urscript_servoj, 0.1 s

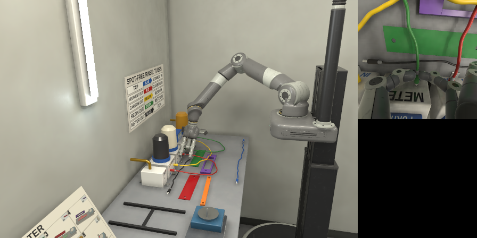R joints 44 66 41 96 -80 43 -68, 646 -128 834, 14 -1 -99, -2 100 -1, 5, tips 0 -16 157, 30 124 158, 0 12 159, -30 125 156. Torso joints 864. Base. Camera 228 1478 1570, 27 -91 -30, -96 -28 -3
servoj([0.7652, 1.1516, 0.7242, 1.6842, -1.3946, 0.7442, -1.1806])
rq_move(247)
set_thumb([0.000, -0.016, 0.157])
set_index([0.030, 0.124, 0.158])
set_middle([0.000, 0.012, 0.159])
set_ring([-0.030, 0.125, 0.156])
set_torso([0.864])
set_base([0.000, 0.000, 0.0000])

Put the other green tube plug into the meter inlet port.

servoj([0.7675, 1.1363, 0.7135, 1.7140, -1.4307, 0.6805, -1.1063])
rq_move(255)
set_thumb([0.000, -0.002, 0.148])
set_index([0.030, 0.127, 0.154])
set_middle([0.000, -0.011, 0.143])
set_base([0.000, 0.000, 0.0004])
